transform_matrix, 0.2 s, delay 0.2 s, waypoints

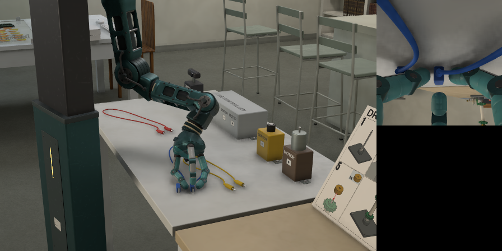R 91 -353 872, -38 -62 -68, 56 -74 37, 26, tips 0 -21 153, 19 11 153, -18 11 153. Base. Camera -765 -1449 1538, 57 75 -34, 79 -61 0
matrix: 0.733 0.561 -0.385 0.091 0.240 -0.743 -0.625 -0.353 -0.636 0.366 -0.679 0.872; gripper: 0.026; thumb: 0.000 -0.021 0.153; index: 0.019 0.011 0.153; middle: -0.018 0.011 0.153
base: 0.000 0.000 0.000

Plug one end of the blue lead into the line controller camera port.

matrix: 0.735 0.562 -0.380 0.090 0.244 -0.741 -0.626 -0.352 -0.633 0.367 -0.681 0.870; gripper: 0.022; thumb: 0.000 -0.018 0.153; index: 0.016 0.010 0.152; middle: -0.015 0.009 0.153
